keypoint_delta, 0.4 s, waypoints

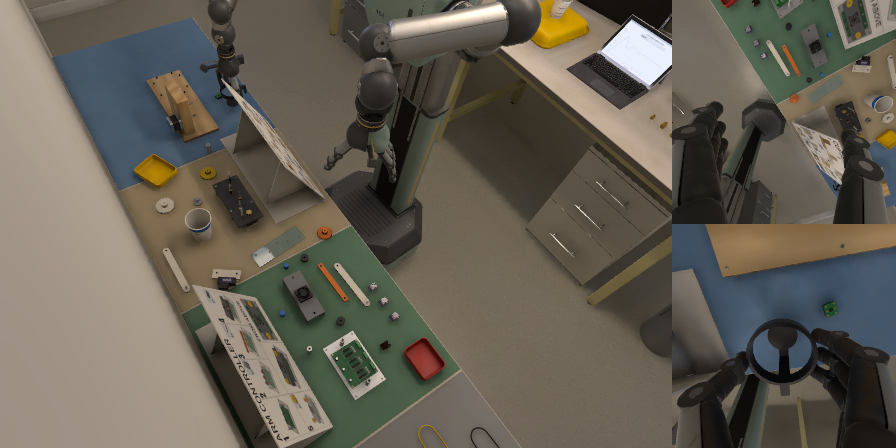R -285 1202 1325, 0 100 0, -48 0 88, 71, tips 0 -47 145, 23 38 147, 0 42 147, -23 35 146. L 127 833 686, 0 100 0, -100 0 2, 126, tips 0 76 145, 23 -74 147, 0 -74 147, -23 -74 147. Base. Camera 2160, 7 84 53, 100 -8 0

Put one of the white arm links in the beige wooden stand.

R501484500491500512505499488t500508499i500496500m500492499r500499500 L500500500 B500500500
